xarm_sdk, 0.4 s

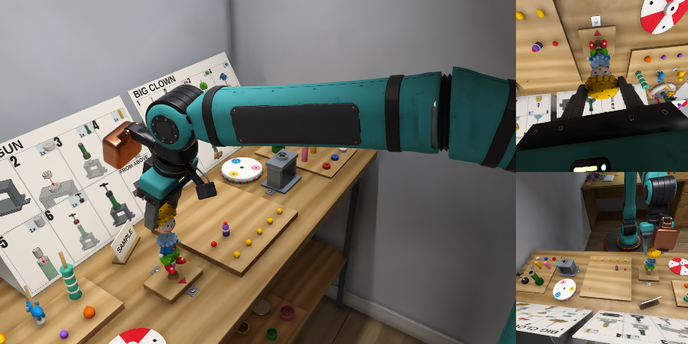R 635 280 167, 30 13 -95, -42 91 -1, 56. Camera 50 528 645, 65 -54 -54, -64 -77 -1
arm.set_servo_cartesian([635.2, 279.7, 166.7, -179.5, 19.0, -155.1])
arm.set_gripper_position(436)

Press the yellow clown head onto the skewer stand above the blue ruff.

arm.set_servo_cartesian([635.6, 279.8, 149.7, -179.5, 19.0, -155.1])
arm.set_gripper_position(384)
